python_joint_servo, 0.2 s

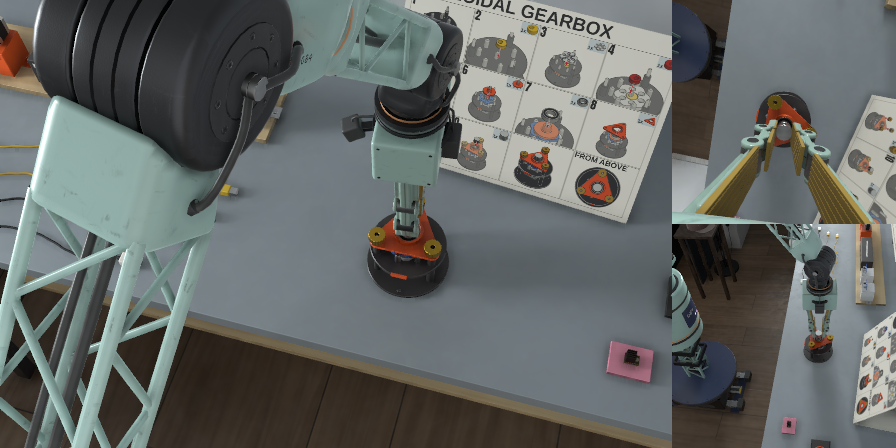R joints 13 40 100 0 40 71, 795 -184 140, 0 0 -100, 100 9 0, 24. Torso joints 165. Camera 158 -328 1204, 48 19 -86, 29 -96 -6
arm.servo_j([0.235, 0.698, 1.750, -0.003, 0.693, 1.247])
arm.gripper.move(0.024)
torso.move(0.165)

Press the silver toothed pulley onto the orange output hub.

arm.servo_j([0.236, 0.697, 1.751, -0.003, 0.692, 1.248])
arm.gripper.move(0.012)
